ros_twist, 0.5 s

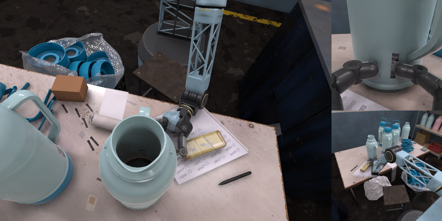R 1052 38 665, 93 -36 -1, -36 -93 -1, 23, tips 0 -24 158, 30 125 157, 0 22 160, -30 125 157. Camera 1232 33 1237, -52 0 -85, -19 97 12

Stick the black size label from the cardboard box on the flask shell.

twist: {linear: {x: -0.002, y: -0.002, z: 0.001}, angular: {x: 0.10, y: -0.04, z: 0.03}}
gripper: {position: 0.022}
thumb: {thumb_x: 0.000, thumb_y: 0.000, thumb_z: 0.000}
index: {index_x: 0.000, index_y: 0.000, index_z: 0.000}
middle: {middle_x: 0.000, middle_y: 0.000, middle_z: 0.000}
ring: {ring_x: 0.000, ring_y: 0.000, ring_z: 0.000}
